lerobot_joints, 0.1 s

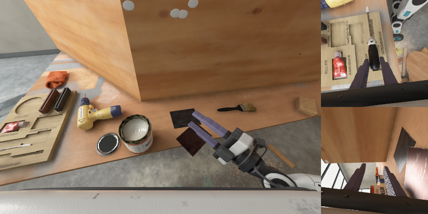R joints 42 82 -102 142 -85 -40 47, 364 -130 1010, 76 65 -6, -15 8 -99, 52. L joints 98 104 -93 65 109 -104 -114, 235 647 1000, 10 -41 -91, -98 -21 -1, 32. Torso joints 402. Base. Head 0 51. Camera 146 0 1364, 62 0 -78, 0 -100 0
{"right_j1.pos": 41.7, "right_j2.pos": 81.9, "right_j3.pos": -101.8, "right_j4.pos": 141.6, "right_j5.pos": -85.0, "right_j6.pos": -40.4, "right_j7.pos": 47.4, "right_grip.pos": 40, "left_j1.pos": 98.1, "left_j2.pos": 104.5, "left_j3.pos": -92.8, "left_j4.pos": 64.9, "left_j5.pos": 109.0, "left_j6.pos": -104.2, "left_j7.pos": -114.3, "left_grip.pos": 25, "t1.pos": 401.8, "forward.pos": 0.0, "left.pos": 0.0, "turn_left.pos": 0.0, "pan.pos": 0.0, "tilt.pos": 51.5}

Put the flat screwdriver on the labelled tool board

{"right_j1.pos": 34.1, "right_j2.pos": 85.2, "right_j3.pos": -107.0, "right_j4.pos": 139.7, "right_j5.pos": -101.7, "right_j6.pos": -48.5, "right_j7.pos": 51.6, "right_grip.pos": 40, "left_j1.pos": 97.0, "left_j2.pos": 103.7, "left_j3.pos": -96.4, "left_j4.pos": 62.4, "left_j5.pos": 110.7, "left_j6.pos": -101.6, "left_j7.pos": -116.9, "left_grip.pos": 0, "t1.pos": 401.9, "forward.pos": -0.1, "left.pos": 0.0, "turn_left.pos": 0.0, "pan.pos": 0.0, "tilt.pos": 51.4}
